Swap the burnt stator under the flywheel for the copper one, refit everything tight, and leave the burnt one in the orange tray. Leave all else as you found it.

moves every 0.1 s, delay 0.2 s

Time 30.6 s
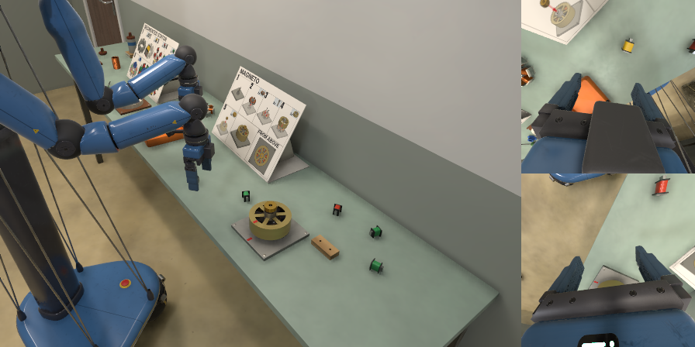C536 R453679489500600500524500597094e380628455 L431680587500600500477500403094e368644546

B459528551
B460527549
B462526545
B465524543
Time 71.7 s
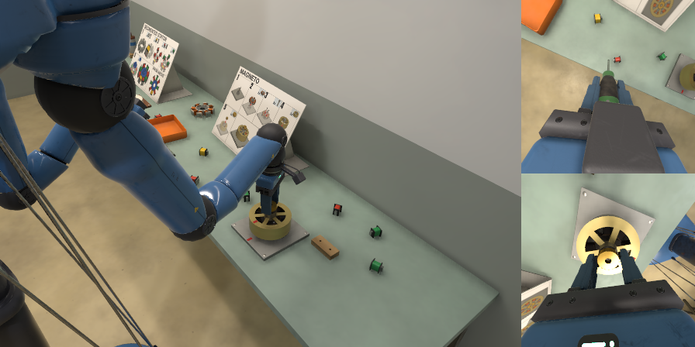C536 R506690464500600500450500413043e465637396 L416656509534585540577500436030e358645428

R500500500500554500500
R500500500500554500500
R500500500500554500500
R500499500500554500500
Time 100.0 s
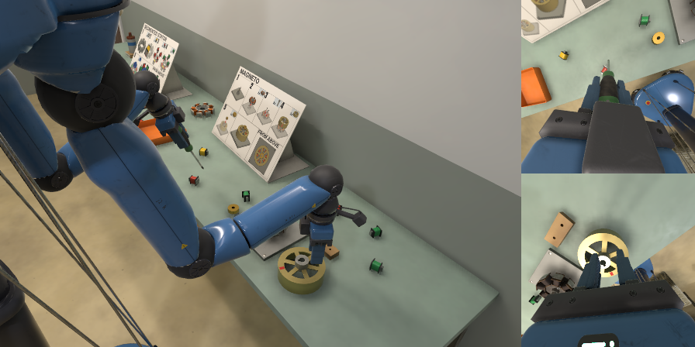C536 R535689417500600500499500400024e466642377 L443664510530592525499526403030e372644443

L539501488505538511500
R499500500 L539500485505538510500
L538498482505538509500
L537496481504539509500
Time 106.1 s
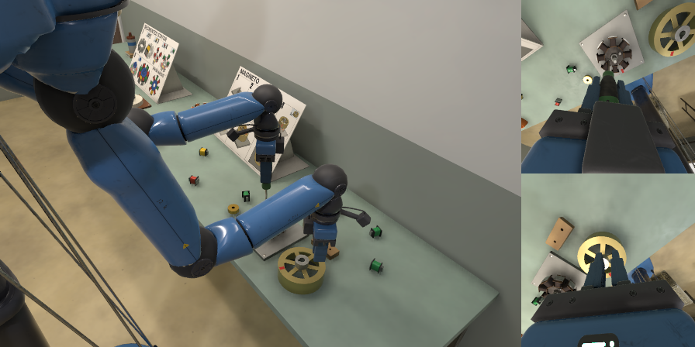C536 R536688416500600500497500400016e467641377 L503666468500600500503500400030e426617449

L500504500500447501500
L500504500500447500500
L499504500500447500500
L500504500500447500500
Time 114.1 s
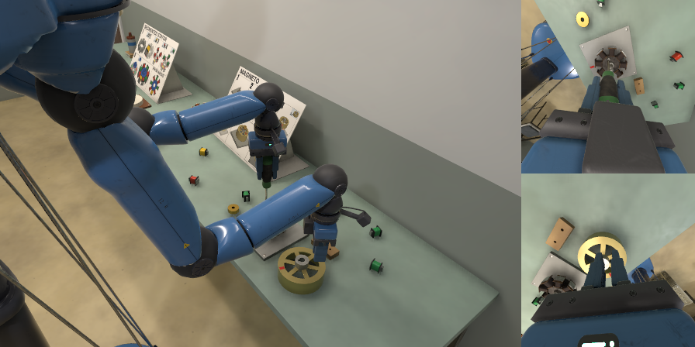C536 R536688416500600500497500400016e467641377 L504664467500600500600500502030e427616448

L499499501500550500500
L500499501500551500500
L500500501500551500500
L500500501500550500500
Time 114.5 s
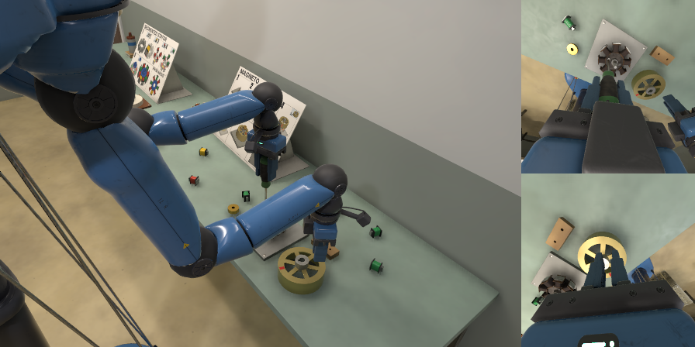C536 R536688416500600500497500400016e467641377 L503664467500600500573500432030e426616448

L499499501500550500500
L499499501500551500500
L500499501500551500500
L500500501500551500500
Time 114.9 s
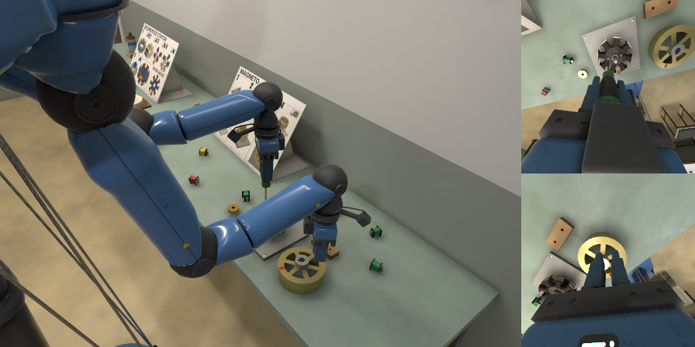C536 R536688416500600500497500400016e467641377 L503664468500600500505500400030e426616449

L500499501500550500500
L500500500500550500500
L501500500500551500500
L501499500500551500500
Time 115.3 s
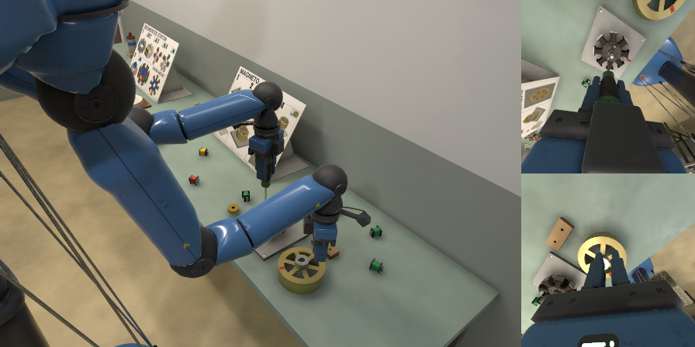C536 R536688416500600500497500400016e467641377 L503664468500600500427500432030e426616449

L501499500500550500500
L501500500500548500500
L500504500500537500500
L500507500500523499500
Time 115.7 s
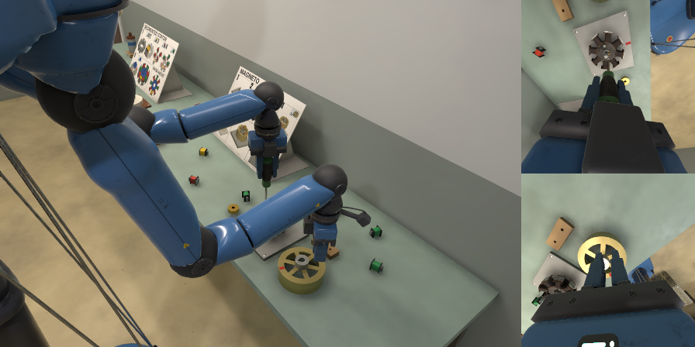C536 R536688416500600500497500400016e467641377 L504664468500600500400500493030e427615449

L500506500500511500500
hold
hold
hold
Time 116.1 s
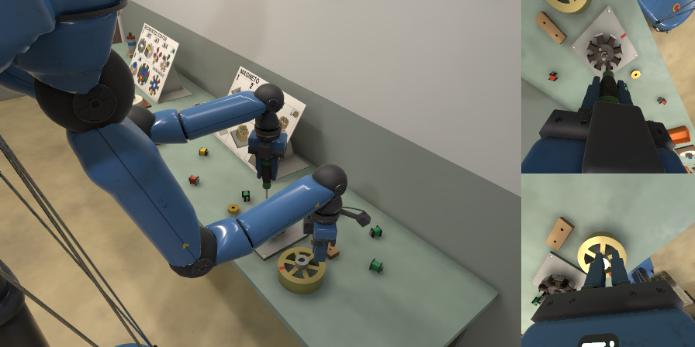C536 R536688416500600500497500400016e467641377 L504665468500600500403500523030e427615449

L499503500500477500500
L498504500500454500500
L498503500500446500500
L498504500500445500500
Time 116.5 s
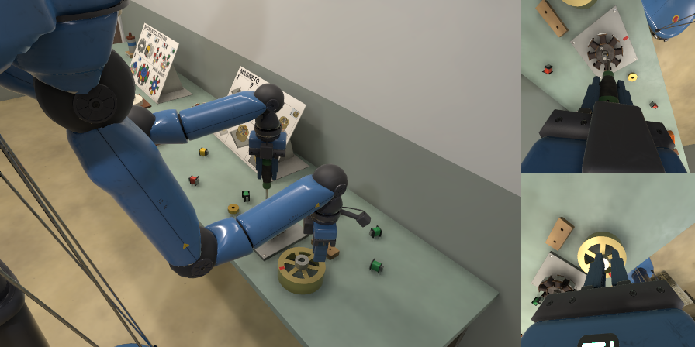C536 R536688416500600500497500400016e467641377 L504665468500600500400500501030e427615449

L498504500500445500500
L498504500500445501500
L499503500500446501500
L499503499500445501500
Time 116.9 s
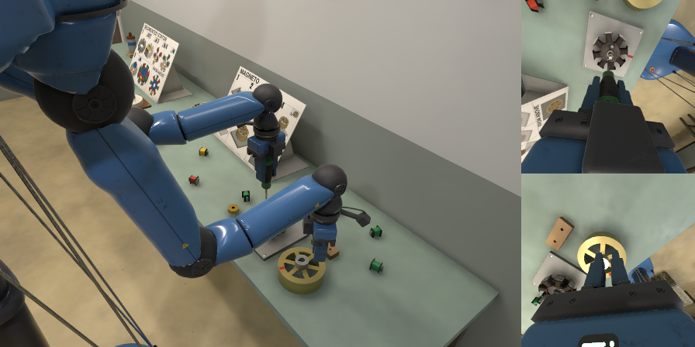C536 R536688416500600500497500400016e467641377 L503665468501600500431500427030e426616449

L499503499500445500500
L499503499500445500500
L499504499500445500500
L499504499500445501500
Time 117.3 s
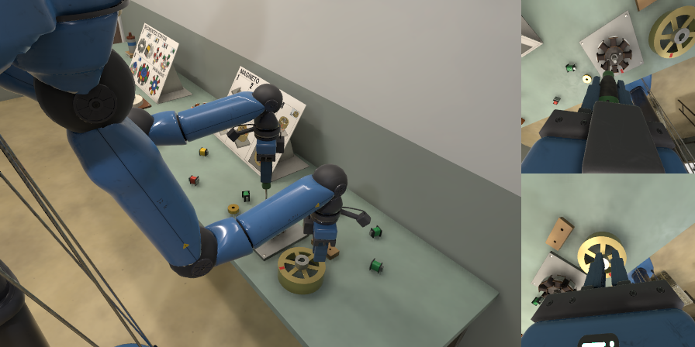C536 R536688416500600500497500400016e467641377 L503665468500600500506500400030e426616449

L500504499500445501500
L500504499500445501500
L499504499500445500500
L499503500500445500500
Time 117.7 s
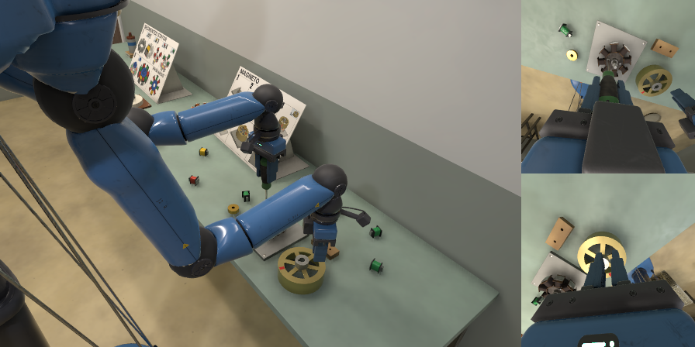C536 R536688416500600500497500400016e467641377 L504665467500600500577500437030e426616449

L500503500500445500500
L500504500500445500500
L500504500500445500500
L500504500500445501500
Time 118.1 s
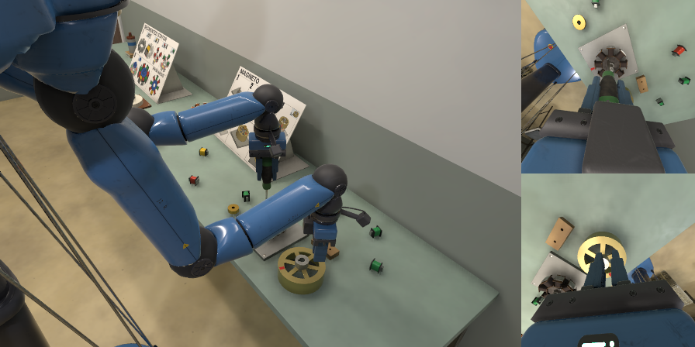C536 R536688416500600500497500400016e467641377 L504665467500600500599500513030e427616448

L500504501500445501500
L500504501500445500500
L500504501500445500500
L500503501500451500500
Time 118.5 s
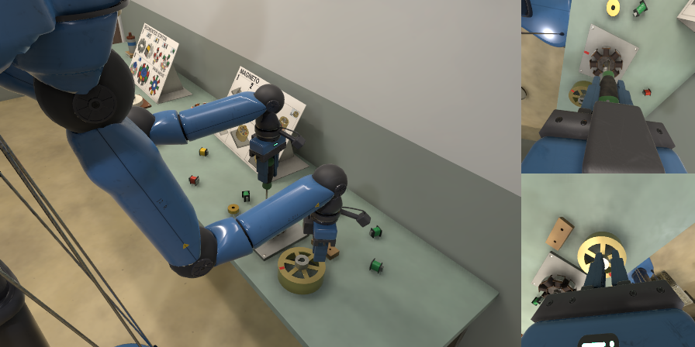C536 R536688416500600500497500400016e467641377 L504665467500600500558500582030e427616449

L499499500500476500500
L499496500500505500500
L500495499500529501500
L499497499500543501500
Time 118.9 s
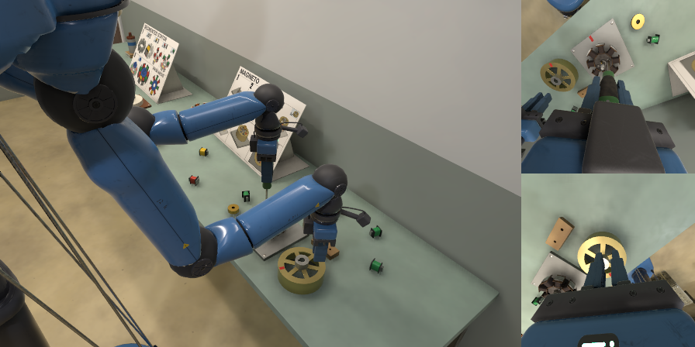C536 R536688416500600500497500400016e467641377 L504665467501600500512500599030e427616449

L499499499500549500500
L499499499500550499500
L499499499500550500500
L498500499500551500500
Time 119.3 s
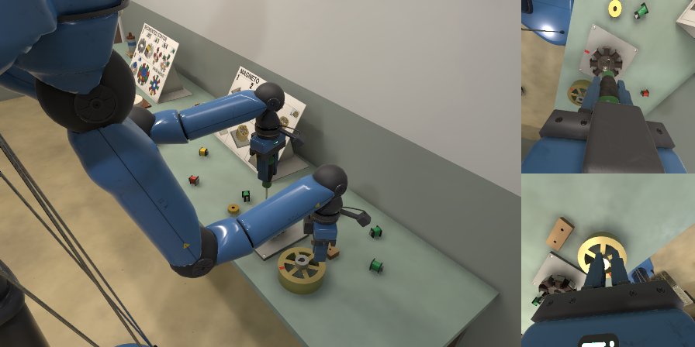C536 R536688416500600500497500400016e467641377 L504664467500600500570500571030e427615449

L499499500500551500500
L499500500500550500500
L499499500500550500500
L499499500500551500500
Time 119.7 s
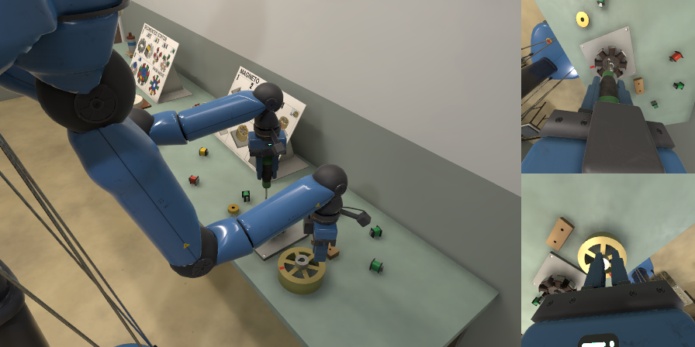C536 R536688416500600500497500400016e467641377 L504664467500600500600500493030e426616448

L499499501500551500500
L499499501500550500500
L499500501500550500500
L499500501500551500500
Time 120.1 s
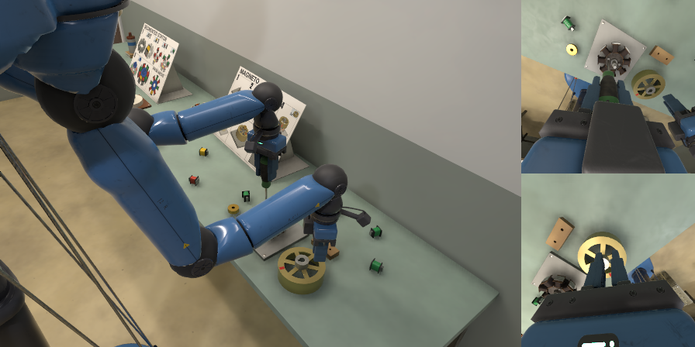C536 R536688416500600500497500400016e467641377 L503664467500600500566500425030e426617449

L500500501500551500500
L500499501501550500500
L500499501501550500500
L500499500500551500500
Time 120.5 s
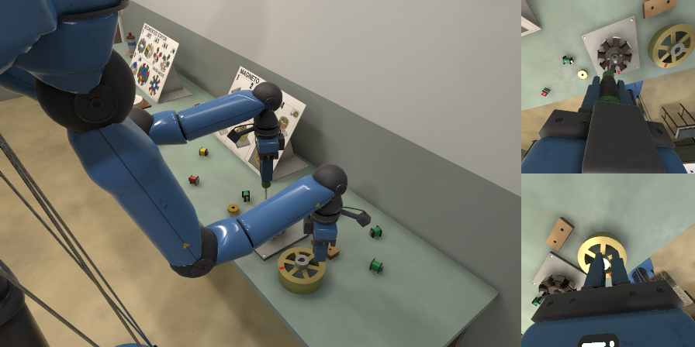C536 R536688416500600500497500400016e467641377 L503664468500600500504500400030e426616449

L500499501500551500500
L500499501500550500500
L501500501500550500500
L501500500500550500500
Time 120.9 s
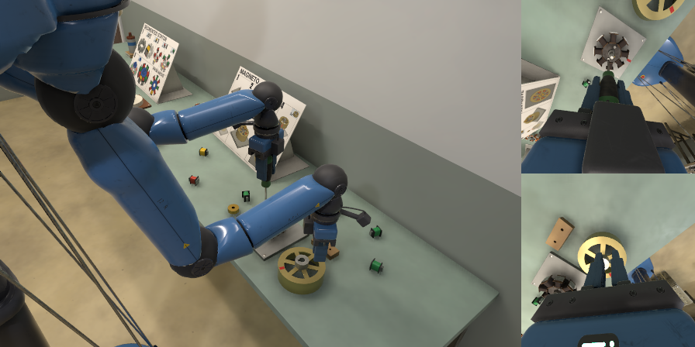C536 R536688416500600500497500400016e467641377 L503664468500600500433500426030e426616449

L501499500500551500500
L500500500500549500500
L500504500500537500500
L500507499500523500500
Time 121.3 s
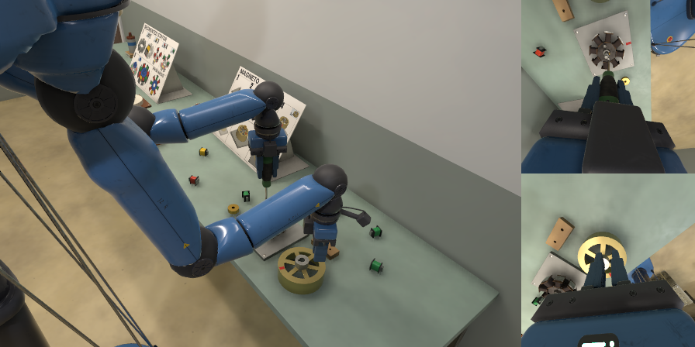C536 R536688416500600500497500400016e467641377 L504664468500600500400500493030e427616449

L499505500500511500500
L499504500
hold
hold
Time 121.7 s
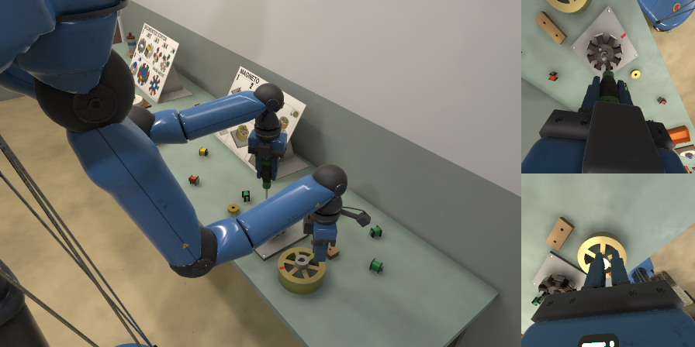C536 R536688416500600500497500400016e467641377 L504665468500600500403500523030e427615449

L499504500500477500500
L498504500500454500500
L498504500500446500500
L498504500500445501500
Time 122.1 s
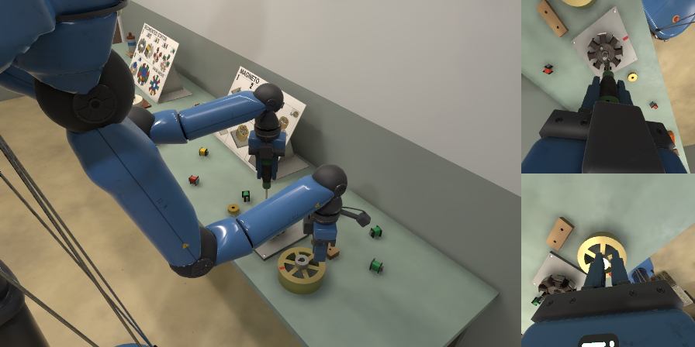C536 R536688416500600500497500400016e467641377 L504665468500600500400500500030e427616449

L498504500500445501500
L498504500500445501500
L499504499500446501500
L499504499500445501500
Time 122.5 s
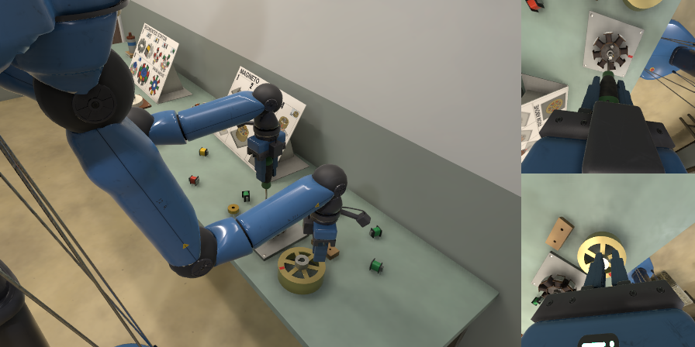C536 R536688416500600500497500400016e467641377 L504665468501600500431500427030e426616449

L499504499500445500500
L498504499500445500500
L499504499500445500500
L500504499500445501500
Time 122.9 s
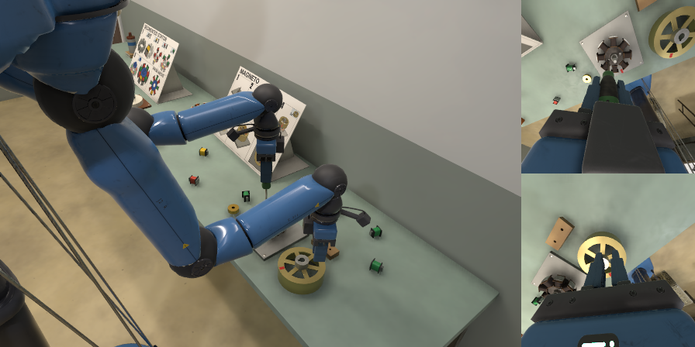C536 R536688416500600500497500400016e467641377 L503665468500600500506500400030e426616449

L500504499500445501500
L500504499500445500500
L499504500500445500500
L500504500500446500500
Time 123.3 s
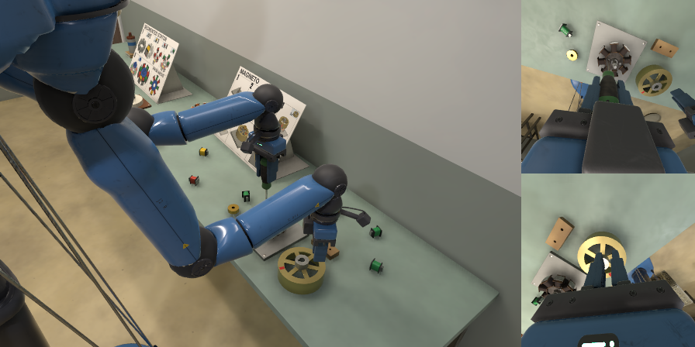C536 R536688416500600500497500400016e467641377 L503665467500600500577500437030e426616448

L500504500500445500500
L500504500500445500500
L500504500500445500500
L500504500500445500500
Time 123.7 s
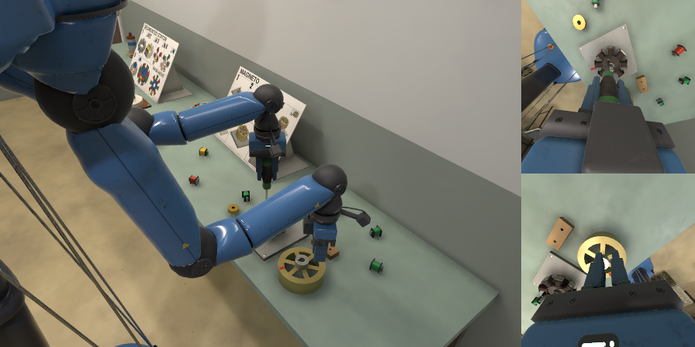C536 R536688416500600500497500400016e467641377 L504665467500600500599500513030e427616448

L500504501500445500500
L500504501500445500500
L500504501500445500500
L500503501500451500500
